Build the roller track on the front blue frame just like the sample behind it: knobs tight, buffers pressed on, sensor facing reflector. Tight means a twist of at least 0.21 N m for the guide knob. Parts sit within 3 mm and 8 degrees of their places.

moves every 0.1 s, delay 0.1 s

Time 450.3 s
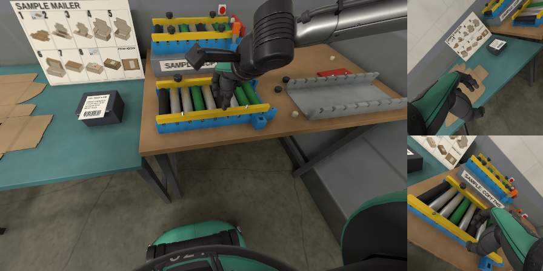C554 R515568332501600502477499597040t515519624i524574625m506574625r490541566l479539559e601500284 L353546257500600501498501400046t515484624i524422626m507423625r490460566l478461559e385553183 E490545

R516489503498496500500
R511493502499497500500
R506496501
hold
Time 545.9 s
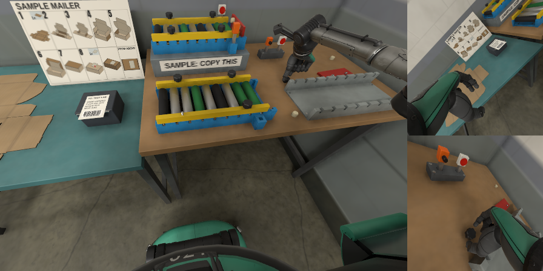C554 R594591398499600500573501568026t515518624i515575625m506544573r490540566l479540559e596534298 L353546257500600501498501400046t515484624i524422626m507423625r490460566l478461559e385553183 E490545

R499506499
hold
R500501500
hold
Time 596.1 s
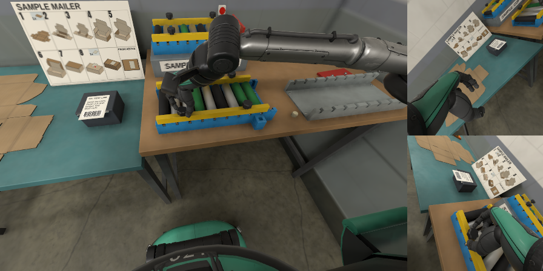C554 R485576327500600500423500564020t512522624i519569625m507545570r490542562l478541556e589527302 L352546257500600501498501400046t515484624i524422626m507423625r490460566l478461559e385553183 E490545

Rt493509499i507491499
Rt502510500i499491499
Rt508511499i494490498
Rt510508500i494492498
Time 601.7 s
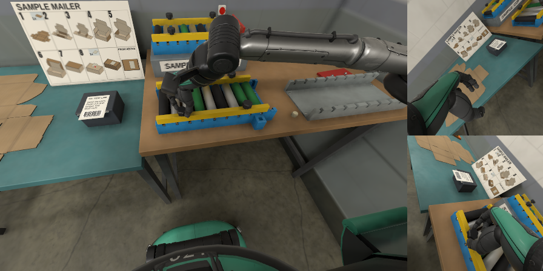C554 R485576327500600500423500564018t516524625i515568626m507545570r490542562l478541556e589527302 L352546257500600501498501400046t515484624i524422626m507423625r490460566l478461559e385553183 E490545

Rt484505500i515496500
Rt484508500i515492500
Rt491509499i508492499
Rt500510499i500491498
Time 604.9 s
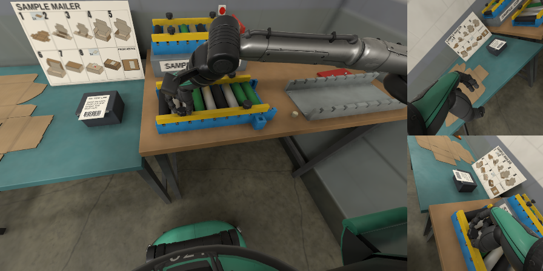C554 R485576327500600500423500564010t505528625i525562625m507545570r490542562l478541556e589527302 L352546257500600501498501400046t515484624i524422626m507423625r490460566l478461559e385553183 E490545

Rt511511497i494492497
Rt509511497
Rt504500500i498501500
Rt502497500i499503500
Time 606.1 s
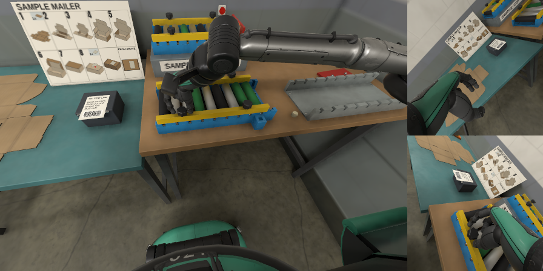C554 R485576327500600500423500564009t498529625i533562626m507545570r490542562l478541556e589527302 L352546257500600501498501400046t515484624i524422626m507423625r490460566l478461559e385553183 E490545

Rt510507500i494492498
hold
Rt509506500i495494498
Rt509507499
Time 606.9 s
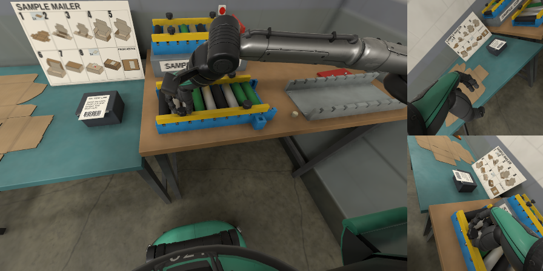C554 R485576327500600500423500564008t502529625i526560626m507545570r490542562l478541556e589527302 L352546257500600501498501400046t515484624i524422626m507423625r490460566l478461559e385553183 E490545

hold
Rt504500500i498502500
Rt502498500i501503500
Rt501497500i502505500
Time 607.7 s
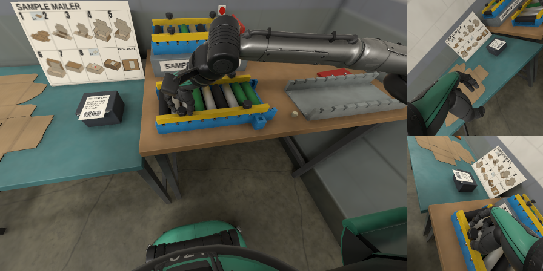C554 R485576327500600500423500564016t504525624i526567626m507545570r490542562l478541556e589527302 L352546257500600501498501400046t515484624i524422626m507423625r490460566l478461559e385553183 E490545

Rt496506500i504494500
Rt501507500i499493499
Rt507509500i495491498
Rt509510499i493490497
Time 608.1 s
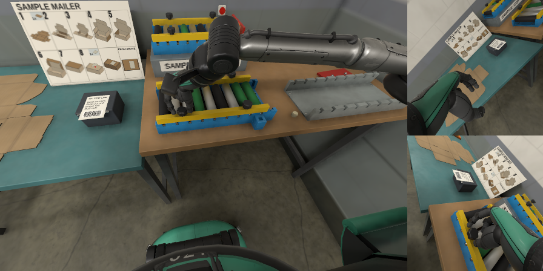C554 R485576327500600500423500564006t498531624i532560626m507545570r490542562l478541556e589527302 L352546257500600501498501400046t515484624i524422626m507423625r490460566l478461559e385553183 E490545

Rt510507500i495493498
Ri496494498
hold
Ri496494498
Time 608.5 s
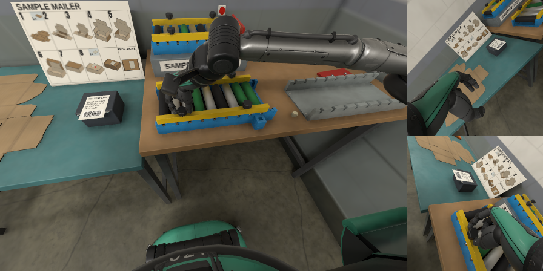C554 R486576327500600500423500564004t500532624i529558625m507545570r490542562l478541556e589527302 L352546257500600501498501400046t515484624i524422626m507423625r490460566l478461559e385553183 E490545

Rt509506500
hold
Rt510506500i496494498
hold
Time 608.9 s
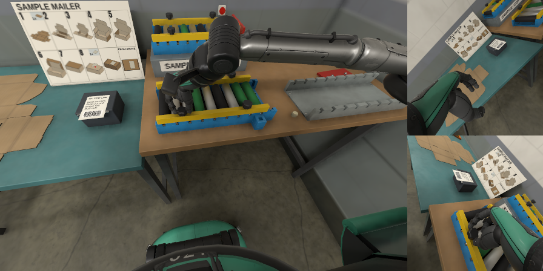C554 R485576327500600500423500564005t500532624i528559626m507545570r490542562l478541556e589527302 L352546257500600501498501400046t515484624i524422626m507423625r490460566l478461559e385553183 E490545

hold
Rt507508499i498494498
Rt503502500i501499499
Rt499497500i503504500
Rt500496500i502505500
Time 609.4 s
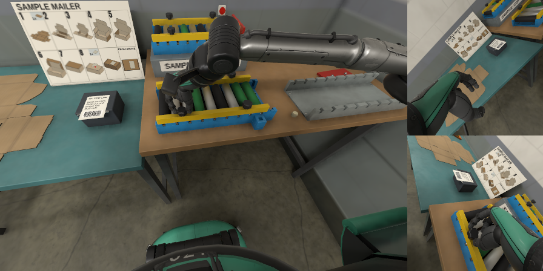C554 R485576327500600500423500564006t500531624i528559626m507545570r490542562l478541556e589527302 L352546257500600501498501400046t515484624i524422626m507423625r490460566l478461559e385553183 E490545

Rt504494500i497506500
Rt510494500i492506500
Rt513494500i488505500
Rt499500500i501500500
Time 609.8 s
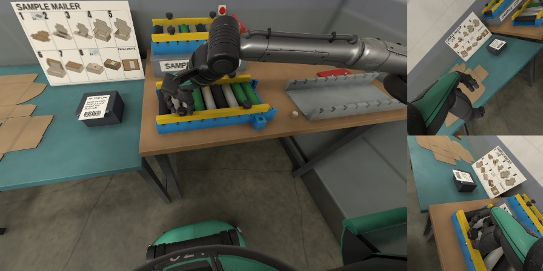C554 R485576327500600500423500564015t504525624i526566625m507545570r490542562l478541556e589527302 L353546257500600501498501400046t515484624i524422626m507423625r490460566l478461559e385553183 E490545

Rt500501500i499501500m500499502r500500501
Rt505500500i495502500m499499504r500498504l501499503
Ri492503500m499499504
R500499500500498500500l500499503
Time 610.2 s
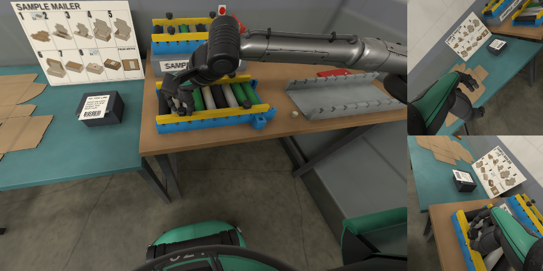C554 R485576327500600500423500564017t509524624i521569626m507544572r490541563l479540557e589527302 L352546257500600501498501400046t515484624i524422626m507423625r490460566l478461559e385553183 E490545

R500496500500491500500i498501500
R500493500500484500500
R500493500500482500500
R500493500500482500500
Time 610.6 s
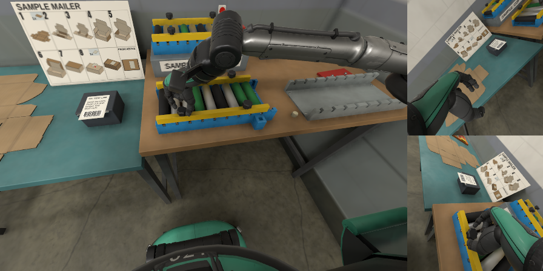C554 R485574327500600500416500554019t515523624i516571626m506544574r490540566l478539560e590527301 L353546257500600501498501400046t515484624i524422626m507423625r490460566l478461559e385553183 E490545

R500493500500482501500
R501493500499482501500
R501494500499481500500e498500501
R501495500500483500500
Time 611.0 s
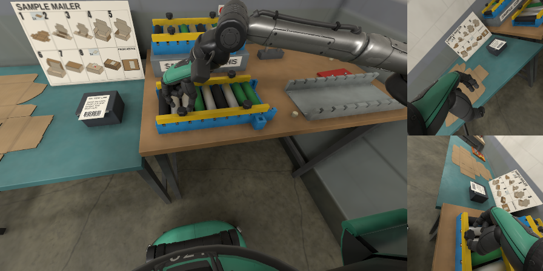C554 R485571327499600500404499529019t515523624i515571626m506544574r490540566l478539560e591529301 L353546257500600501498501400046t515484624i524422626m507423625r490460566l478461559e385553183 E490545

R500496500
R500499500500498500500
hold
hold
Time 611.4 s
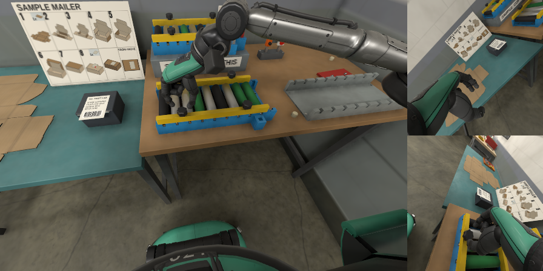C554 R486570328500600500401500514019t515523624i515571626m506544574r490540566l478539560e590529302 L352546257500600501498501400046t515484624i524422626m507423625r490460566l478461559e385553183 E490545

hold
Rt500494501i500507501m500501505
Rt500483502i502518502m499508528
Rt500474500i505526500m498534546
Rt501473498i507525498m498558542
Rt501481497i506514498m501552522
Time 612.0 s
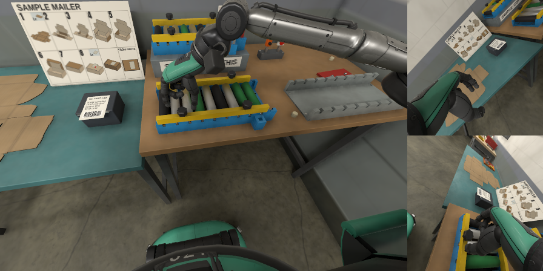C554 R486570328500600500401500514048t514507626i518589627m505552604r490540566l478539560e590529301 L352546257500600501498501400046t515484624i524422626m507423625r490460566l478461559e385553183 E490545

Rt500490498i504508498
Rt500496499m502511500
hold
Rt500506501i500497500m501498499
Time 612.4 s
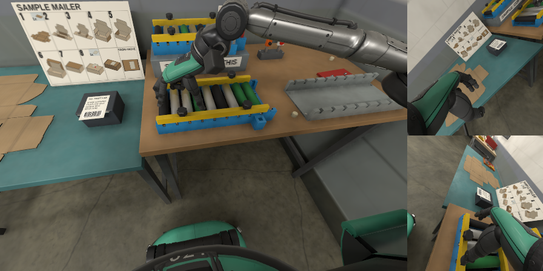C554 R486570328500600500401500514096t515488623i524604625m506604626r490540566l478539560e590529301 L352546257500600501498501400046t515484624i524422626m507423625r490460566l478461559e385553183 E490545

R500502499t500511501i500492500m500491499
R501505499t500512501i500489500m500489500
R501506500t500512500i500492499m500488500
R501506500t500512500i500491499m500488500
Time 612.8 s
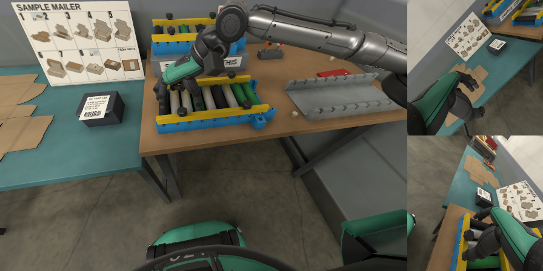C554 R486571327500600500401500515083t515498624i524595626m506597625r490540566l478539560e590529301 L352546257500600501498501400046t515484624i524422626m507423625r490460566l478461559e385553183 E490545

R500506500t500512500i500488500m500488500
R500506500t500513500i500487500m500488500
R500505500t500501500i500499500m500499500
R501505500t500505500i500498500m500498500r500500499l501500499
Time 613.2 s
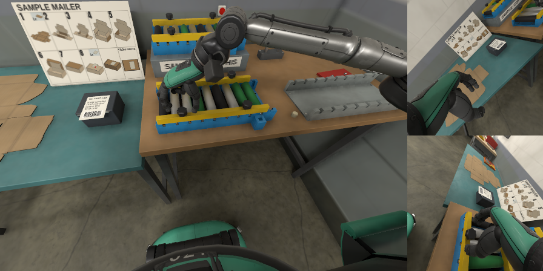C554 R486574328500600500401500514054t515513624i524581625m506582625r490540566l478539560e590530301 L352546257500600501498501400046t515484624i524422626m507423625r490460566l478461559e385553183 E490545

Rt500499500i500497500m500497500r500501500l501500500
R500501499t500503500m500495500
Rt500503500i500495500m500495500r500500501
R500500500t500505500i500498500m500498500r500499500
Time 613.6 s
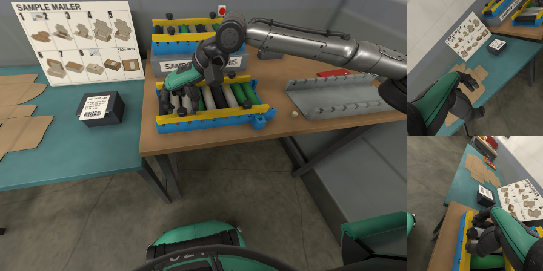C554 R486576327500600500401500514048t515515625i524578625m506579625r490541566l479539560e590531301 L352546257500600501498501400046t515484624i524422626m507423625r490460566l478461559e385553183 E490545

Rt500501500i500498500m500498500
Rt500504500i500495500m500495500
Rt500504500
Rt500505500i500495500m500495500
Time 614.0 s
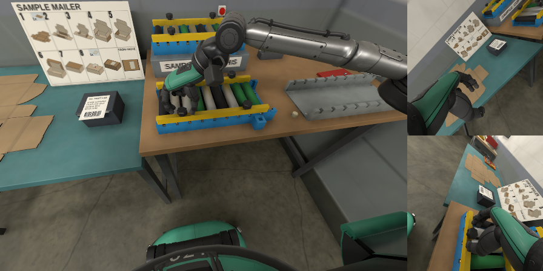C554 R486576327500600500401500514041t515519625i524574625m506575625r490540566l479539560e590531301 L352546257500600501498501400046t515484624i524422626m507423625r490460566l478461559e385553183 E490545

Rt500505500i500495500m500495500r500501500
Rt500505500i500495500m500495500
Rt500505500i500495500m500495500
Rt500505500i500495500m500495500
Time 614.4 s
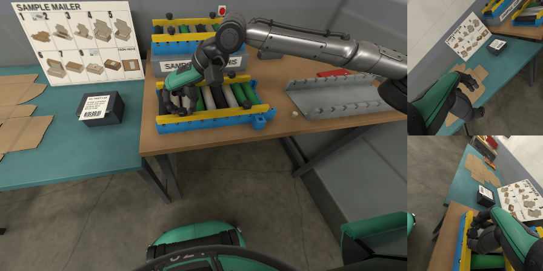C554 R486576327500600500401500514028t515525625i524568625m506568625r490540566l479539560e590531301 L352546257500600501498501400046t515484624i524422626m507423625r490460566l478461559e385553183 E490545

Rt499500500i500497500m500499500
Rt501512497i499495499m500495498r500500499l500500499
Rt502525491i498489496m500489495r500500497l500500497
Rt503533486i498485494m499485493
Rt503531487i498485494r500500497l500500497
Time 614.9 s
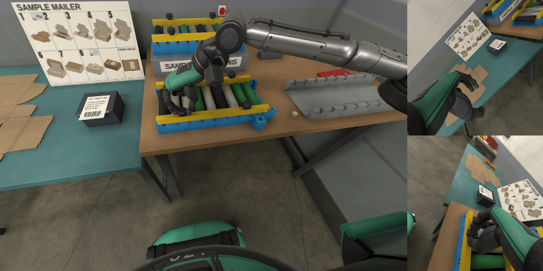C554 R486576327500600500401500515022t516528624i524565625m506565625r490540564l479539558e590531301 L352546257500600501498501400046t515484624i524422626m507423625r490460566l478461559e385553183 E490545

Rt503531487i498483494m499484493r500500497l500500498
Rt503531488l501500498
Rm500485494r500500497l501501498
hold
Rr500501497l500500498
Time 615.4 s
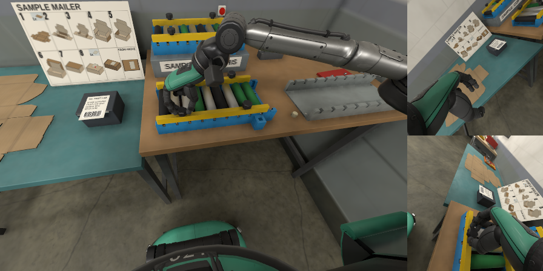C554 R486576327500600500401500515021t516529624i525564625m505565625r490540560l479540554e590531301 L352546257500600501498501400046t515484624i524422626m507423625r490460566l478461559e385553183 E490545

hold
Rr499501498l500500498
R499498500
hold
Rt503532487r500501499l500501499
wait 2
R500498500500503500500
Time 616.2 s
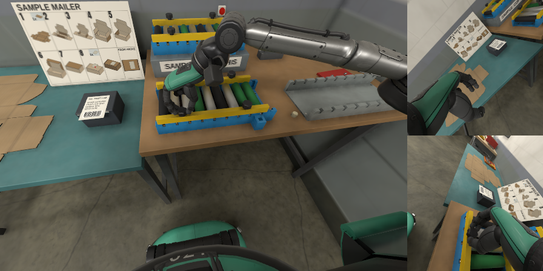C554 R486576327500600500401500515021t516528624i525564625m505564625r490542556l478541551e590531301 L352546257500600501498501400046t515484624i524422626m507423625r490460566l478461559e385553183 E490545

R499498500500507500500
R499498500500509500500
R499498500500510500500
R499498501500510500500
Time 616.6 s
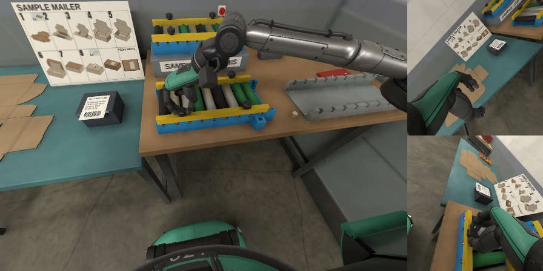C554 R486576327500600499403500525021t514528624i525563625m506565625r490542556l478541551e591530301 L352546257500600501498501400046t515484624i524422626m507423625r490460566l478461559e385553183 E490545

R499498501500509500500
R500498501501509500500
R500498501501510500500t508532487r500501499l500501500e501493500
R500498501500510500500
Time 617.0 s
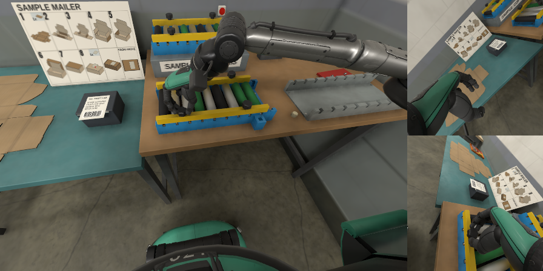C554 R486576327500600500407500537020t512528624i525563625m506565625r490542556l478541551e591529301 L352546257500600501498501400046t515484624i524422626m507423625r490460566l478461559e385553183 E490545

R500498501500510500500
R500498501500510500500
R500498501500509500500
R500498501500507500500t509532487i496485495m500484493
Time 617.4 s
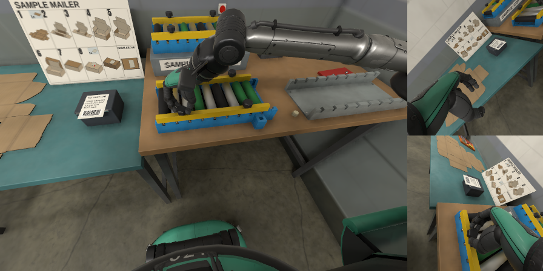C555 R486575327500600500413500550020t512528624i525563625m506565625r490543556l478542551e591527301 L353545257500600501498501400046t515484624i524422626m507423625r490460566l478461559e385553183 E490545

R500498501501505500500
R500498501501504500500
R500498501500504500500t510533487
R500498501500504500500
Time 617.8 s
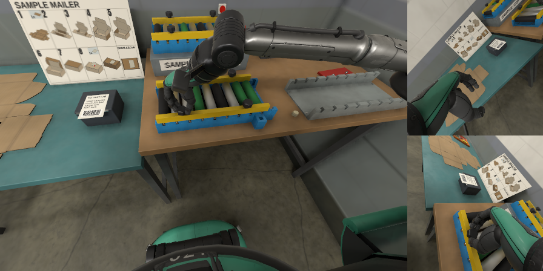C555 R486575327500600500417500556021t512528624i524563625m507565625r490543556l478542551e591527301 L353545257500600501498501400046t515484624i524422626m507423625r490460566l478461559e385553183 E490545

R500498501500504500500
R500498501500503500500t511533486
R500498501500503500500
R500498501500504499500
